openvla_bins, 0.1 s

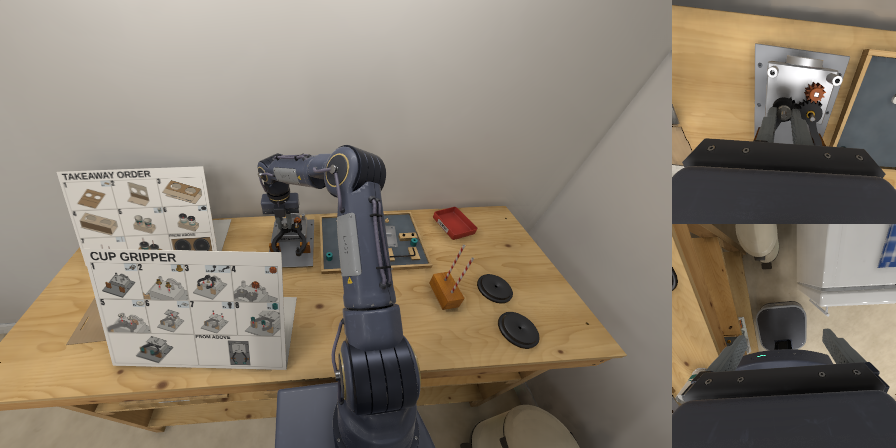R 406 370 242, 0 71 71, 11 70 -70, 110. L -174 3 866, -1 69 72, 100 -4 6, 21. Base. Head 84 45. Camera 687, 0 -71 -71

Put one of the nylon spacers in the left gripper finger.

128 128 128 128 128 128 255 128 128 128 128 128 128 83 128 128 128 128 128
